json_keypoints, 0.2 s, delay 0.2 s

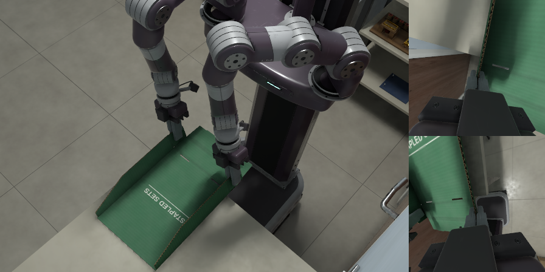R 330 -124 892, 15 34 -93, -2 -94 -35, 7. L 332 105 893, 14 37 -92, -1 -93 -38, 7. Base. Camera 964 441 2192, -44 -32 -84, -65 76 5
{"right": {"points": [312.4, -164.7, 1003.8, 330.1, -111.6, 896.9, 329.7, -136.5, 887.7]}, "left": {"points": [315.1, 60.7, 1003.0, 331.6, 92.8, 887.8, 331.9, 117.5, 897.8]}, "base": [0.0, 0.0, 0.000]}

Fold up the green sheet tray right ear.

{"right": {"points": [314.1, -163.5, 1003.1, 331.0, -111.5, 895.6, 330.8, -133.8, 887.4]}, "left": {"points": [316.7, 77.2, 1007.5, 333.4, 80.6, 885.4, 334.3, 135.4, 900.2]}, "base": [0.1, 0.1, 0.000]}
